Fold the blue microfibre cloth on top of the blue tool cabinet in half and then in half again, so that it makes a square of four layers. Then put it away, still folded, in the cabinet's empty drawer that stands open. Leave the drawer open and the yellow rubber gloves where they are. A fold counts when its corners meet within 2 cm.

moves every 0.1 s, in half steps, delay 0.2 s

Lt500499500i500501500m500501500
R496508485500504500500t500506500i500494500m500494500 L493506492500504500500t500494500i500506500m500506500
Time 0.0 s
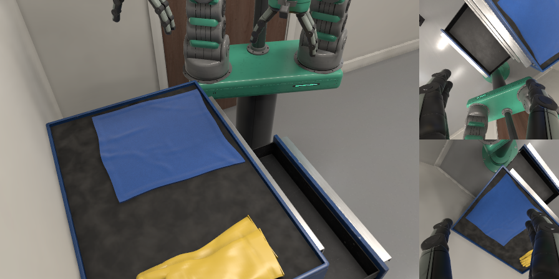C546 R456618463500600500593500464126t500425646i512574647m488574647e472548524 L541628453500600500407500537126t500575645i512426647m488426647e571554509

R493520464500512500500t500512500i500489500m500489500 L481516480500512500500t500488500i500512500m500512500
R487534437500520500500i500489500m500489500 L466530464500522500500t500488500i500512500m500512500
R484546411500528500500t500510499i500490499m500490499 L452542451500532500500t500490500i500511500m500511500
R480556396500532500500t500507500i500489500m500489500 L445550443500536500500t500493500i500511500m500511500
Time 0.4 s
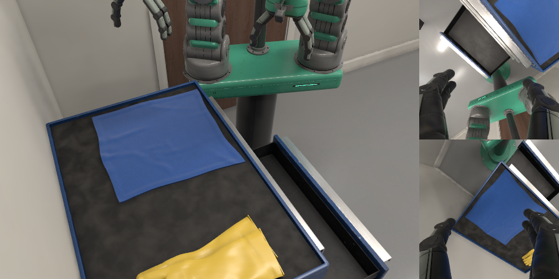C546 R455620458500600500591500459115t500433646i512566647m488566647e472549520 L539630451501600500409501542115t500567646i512435647m488435647e570555506

R478560391499534502500t500506500i500489500m500489500 L444552441499538502500t500495500i500511500m500511500
R479562389497534501500t500505500i500488500m500488500 L445552442499538502500t500495500i500511500m500511500
R481564390497536501500t500506500i500489500m500489500 L448548441499538502500t500494500i500510500m500510500
R481566390497536501500t500507500i500496500m500496500 L446550440499538502500t500493500i500504500m500504500
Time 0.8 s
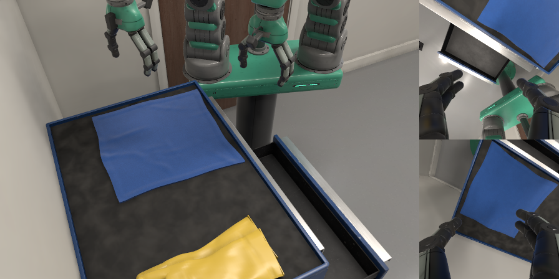C546 R450631437500600501580501440094t500442646i512553647m488553647e469554499 L528640439501600501423500564093t500558646i512448647m488448647e561563494

R481566388497534501500t500508500i500496500m500496500 L443552443497538501500t500492500i500504500m500504500
R482562386495534502500i500500499m500500499 L447546447497538501500t500497500i500501500m500501500
R481562390497534503500t500505500i500492499m500492499 L460538457497538501500t500495500i500508500m500508500
R482560397497534501500t500499500i500499500m500499500 L469538457499532502500t500500499i500501500m500501500
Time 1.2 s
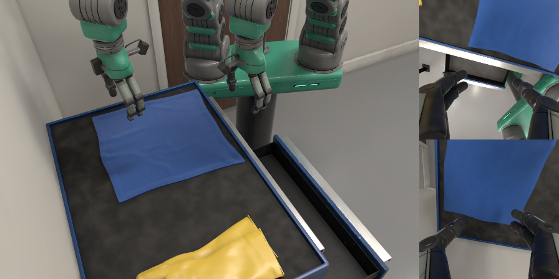C546 R446644414501600502562501422078t500450646i512546647m488546647e466564475 L516650427501600500443500582078t500550646i512454647m488454647e551573481

R484556411497534501500t500500499i500499501m500499501 L473542454499522502500t500496500
R491556423495526502500t500512499i500493500m500493500 L482552452499512502500t500491499i500505499m500505499
R502566430t500503500i500501500m500501500 L492558455t500482498i500513498m500513498
R509562442 L502550463t500499500i500501500m500501500
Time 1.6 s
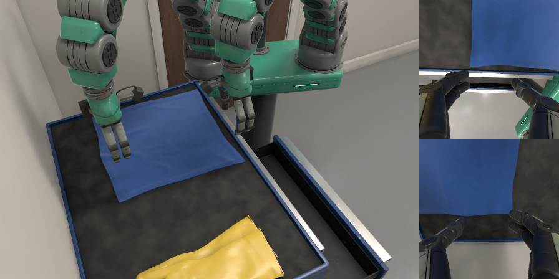C546 R442656394500600502542501409074t500452645i512543647m488543647e462577454 L510659418501600501460500592073t500547646i512457647m488457647e544582471

R511554457 L507542470i500494500m500494500
R509532476 L507526481t500509501i500491501m500491501
R504514491
hold
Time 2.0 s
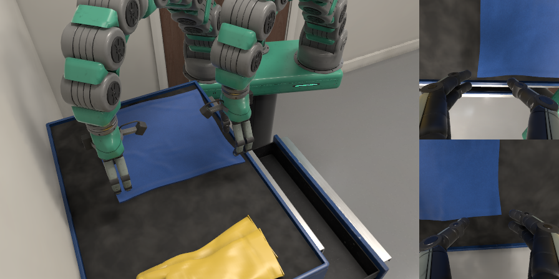C546 R444668383500600500540500408071t500455646i512543647m488543647e462587443 L510669411500600500461500592066t500542646i512459646m488459646e543590464

R500500500500500500500
Ri500499500m500499500 Lt500499500i500501500m500501500
R500514504t500506500i500494500m500494500 L497512503t500494500i500506500m500506500
R499532511t500511500i500488500m500488500 L494532504t500488500i500512500m500512500
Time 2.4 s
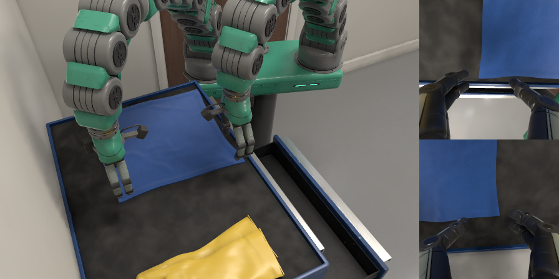C546 R444669383500600500540500408072t500455646i512544646m488544646e463588443 L510669410500600500461500592071t500545646i512457647m488457647e543590463

R499544511t500512500i500488500m500488500 L493546506t500488500i500512500m500512500
R499546506t500512500i500488500m500488500 L494550504t500488500i500512500m500512500
R499542506t500504500i500497500m500497500 L497542503t500496499i500503499m500503499
R497528501t500514497i500490498m500490498 L499528502t500486497i500511498m500511498
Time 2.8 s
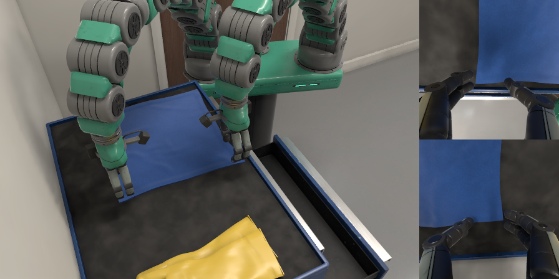C546 R444676384500600500540500408051t500465646i512533647m488533647e462589443 L509676411500600500461500592050t500534646i512467647m488467647e542592463

R498514499t500504500i500496500m500496500 L500514500t500497500i500504500m500504500
Rt500510498i500492499m500492499 Lt500490498i500508499m500508499
Rt500518494i500485497m500485497 Lt500481493i500515496m500515496
Rt500521492i500484495m500484495 Lt500480493i500516496m500516496
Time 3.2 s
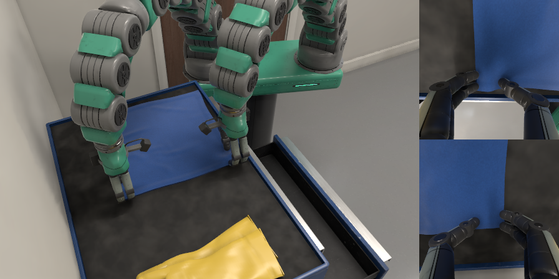C546 R444681385500600500540500408034t500475645i512526646m488526646e462591443 L509681411500600500461500592033t500525644i512475646m488475646e541594463

Rt500511497i500490498m500490498 Lt500490497i500509498m500509498
Rt500500502i500498501m500498501 Lt500502502i500501501m500501501
R500502500t500494505i500502503m500502503 L500502500t500505504i500498502m500498502
R500504500i500502502m500502502 L500506500t500506504i500497503m500497503
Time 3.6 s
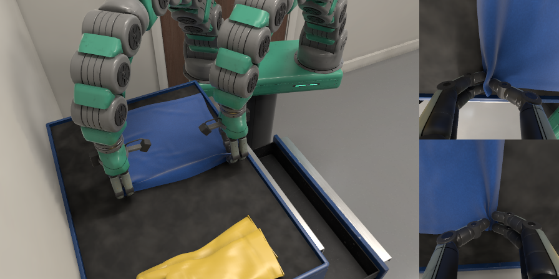C546 R444681385500600500540500408003t500492639i512512643m488512643e462591443 L509681411500600500461500592004t500509640i512488643m488488643e541595463

R500506500 Li500497502m500497502
Rt500497502i500502501
Rm500502502 Lm500496502
Rt500496502 Lt500504502
Ri500502502 Lt500505503i500499501
hold
Rt500498501i500501501m500501500 Lt500503502i500500501m500497502
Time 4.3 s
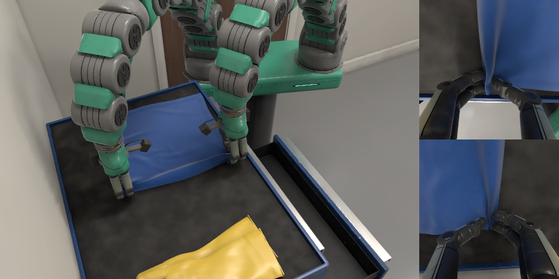C546 R444681385500600500540500408009t500487644i512513645m488513646e462591443 L509681411500600500461500592011t500513643i512484646m488487644e541595463

Rt500507498i500494498m500494498 Lt500494498i500508497m500504499
Rt500517493i500487495m500487495 Lt500484493i500516494m500512496
Rt500524487i500481491m500481491 L502506501t500477487i500521490m500518492
Ri500483492m500483492 Lt500480489i500517492m500517493
Rt500520489i500484493m500483493 Li500516493
Rt500519489i500484493 L500504500
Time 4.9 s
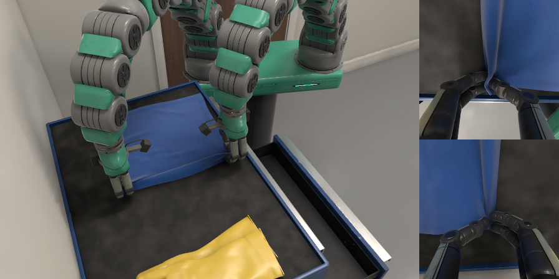C546 R444681385500600500540500408000t500493642i512508644m488509644e462592443 L509681411500600500461500592000t500508641i512490644m488490643e541595463

R500506500 L500506500
Rt500520488i500484493m500483492 Lt500481489m500516493
hold
hold
Ri500484492
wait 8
R498490508498500499500 L497494505498500499500
R495472515496500498500 L494478513496500498500
R487450529495500497500 L488454530495500497500i500516492
R479434545495500497500i500484492 L483438547495500497500
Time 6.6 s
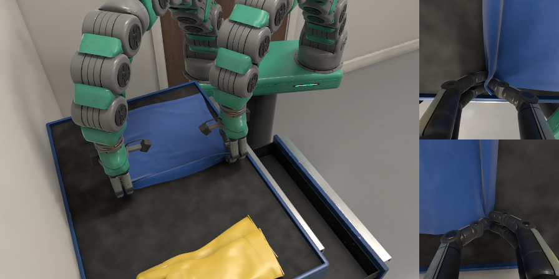C546 R444681385500600500540500408000t500494642i512507644m488508644e462591443 L509681411500600499461501592000t500507641i512491644m488491644e541594463

R474434561495500497500t500520488 L475434563495500497500m500516493
R471442568 L472440571
R467450571 L469450572
R469458567 L470458565
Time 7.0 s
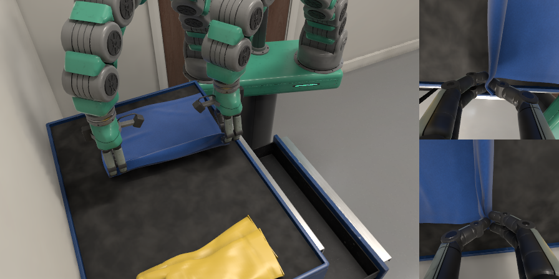C546 R440669394501600495540495408000t500494642i512507644m488507644e459581455 L505670420502600495461506592000t500507641i512491644m488491644e540585474

R473462558t500520488 L473464558
R478470547 L478472547
R487482529 L487486529
R495492511 L498496510
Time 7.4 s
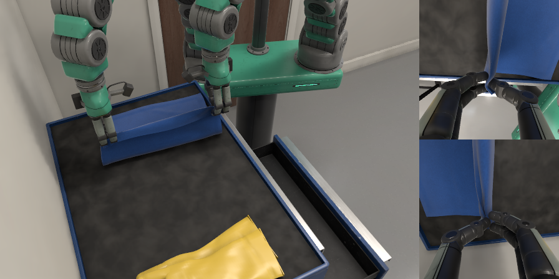C546 R435660408502600494539494408000t500494642i512507644m488507644e456573469 L499660434502600494461506592000t500507641i512491644m488491644e537578486

hold
hold
hold
hold
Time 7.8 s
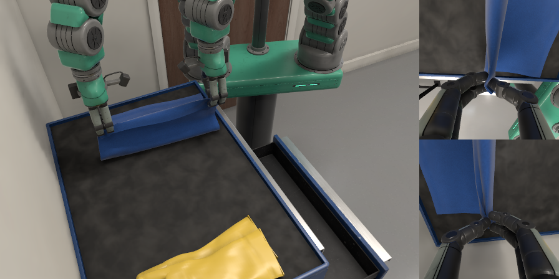C546 R433658411502600495540495408000t500494642i512507644m488507644e455571472 L498659438502600494461506592000t500507641i512491644m488491644e537577488

L500500500
hold
hold
hold
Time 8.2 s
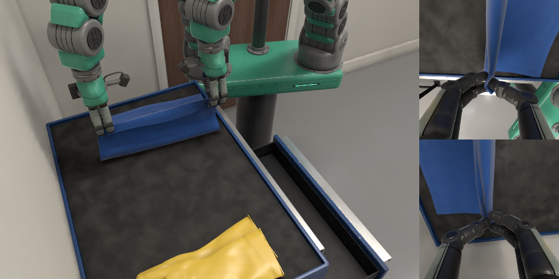C546 R433658411502600495540495408000t500494642i512507644m488507644e455571471 L498659438502600495461506592000t500507641i512491644m488491644e537577488

hold
hold
hold
hold
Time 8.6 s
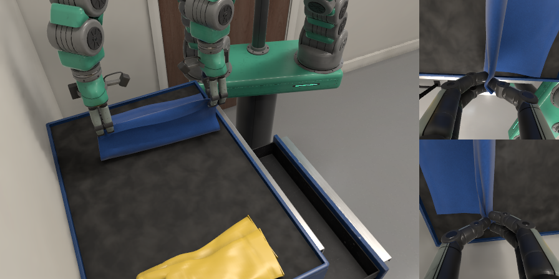C546 R433657411502600495540495408000t500494642i512507644m488507644e455571471 L498659438502600495461506592000t500507641i512491644m488491644e537577488

R493512515496500498500 L496512514496502498500
R488526530495502497500 L488524530495502497500
R483538545493502497500 L483536547493502497500
R479544550493502497500 L478542552493502497500
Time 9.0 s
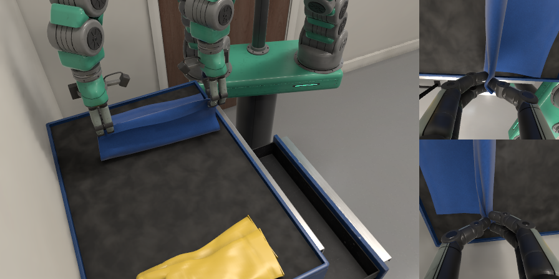C546 R433658412502600494540494408000t500494642i512507644m488507644e454571473 L497659438502600494461507592000t500507641i512491644m488491644e536577489

R478550558493502497500 L478548558493502497500
R478546552495500497500 L476548553495500497500
R482538543496500498500 L482538544496500498500
R488528530 L487528529t500481489
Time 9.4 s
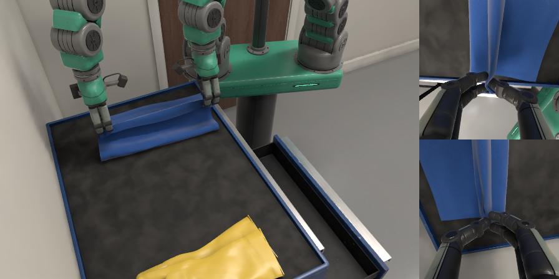C546 R429667422504599489538488408000t500494642i512506644m488507644e449572483 L493668448505599489463512592000t500507641i512491644m488491644e531578500

R494514517t500520488 L493512515
Li500517492
hold
R499500497
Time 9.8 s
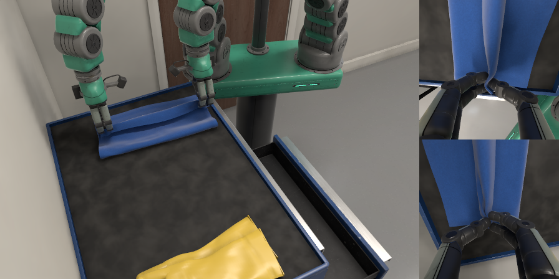C546 R426674429505599487538486408000t500494642i512506644m488507644e445574489 L490674455505599487463514592000t500507641i512491644m488491644e527580506

hold
hold
R500502500504500502500 L501502498504500502500
R500504500509500504500t500511493i500492496m500491495 L503504499509500504500t500489494i500509496m500508496
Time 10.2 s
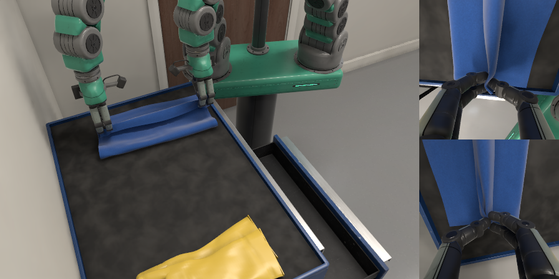C546 R426674429505599487538486408000t500494642i512506644m488507644e445574489 L490674455505599487463514592000t500507642i512491644m488491644e528580506

R499504497511500505500t500488502i500513502m500512501 L503506499511500505500t500512502i500488501m500488501
R501504498512500503500t500469504i500527503m500530502 L500504500511500505500t500532504i500472503m500472503
R502506501512500503500t500463503i500535502m500533502 L500504500512500503500t500535504i500467502m500470503
R502508501513500506500t500471502m500526501 L501506498514500504500t500528502m500474501
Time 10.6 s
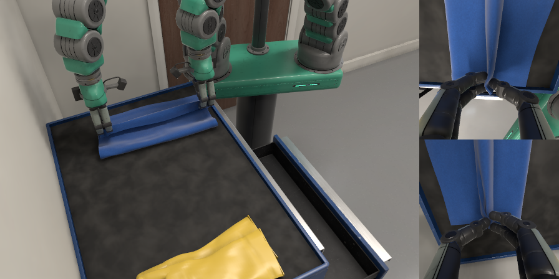C546 R426674429502600493538493408003t500491642i512510645m488511644e447574485 L491675455503600493463508592006t500511642i512487645m488487644e529580502

R501506498513500506500t500486500i500515500 L499506497513500506500t500513500i500488500m500487500
R501504498513500506500m500505500 L499504497511500505500t500504500
R500504500511500505500t500499500 L500504500511500505500i500499500
R499504502511500505500 L502504501511500505500
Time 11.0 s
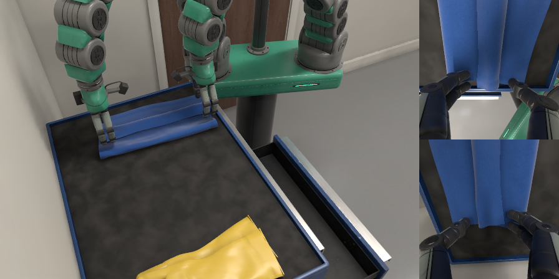C546 R426675429499600502538502408067t500457646i512541647m488541646e450575479 L491676455500600502462498593067t500543646i512459647m488459647e531581496

R495502511 L497502512507500503500
R489500524 L491500524
R483500541 L483500541
R479500554 L480500552
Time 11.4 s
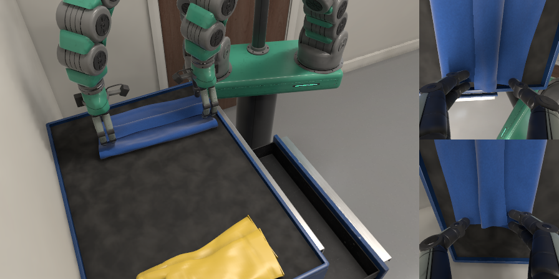C546 R425676430496600508538508408068t500457646i512542647m488542647e452576475 L490677457497600508463492592068t500543646i512458647m488458647e533582492

R477498560 L478498558
R476494562 L476496557
R477490553 L477492553
R478482547500504500500 L482480549500504500500
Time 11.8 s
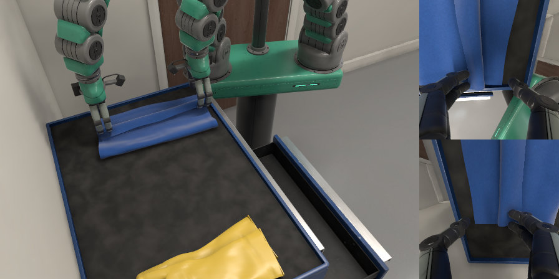C546 R421676441496600507538508408068t500457646i512542647m488542647e449574483 L486676467497600507463492592068t500543646i512458647m488458647e531580500

R489466533498520499500 L496454538496518498500
R501454518495538497500 L514430526492536498500
R513450500490552498500 L548414520490548498500
R518456489490558498500 L574414517490554498500e571440542
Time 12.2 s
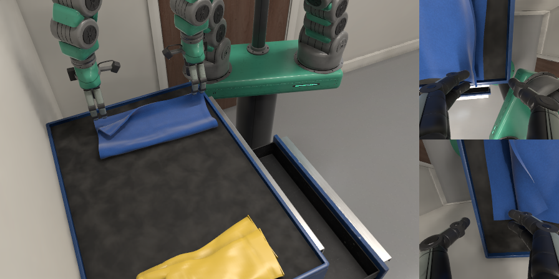C546 R418671450497600506529507405068t500457646i512542647m488542647e448571493 L484670476498600505471494595068t500543646i512458647m488458647e530577508

R520470481492562498500 L573438509493558497500
R519484478496562500500 L563468503497562497500
R519494473498564499500 L575484495501564498500
R521498470500562500500 L596486494501564498500
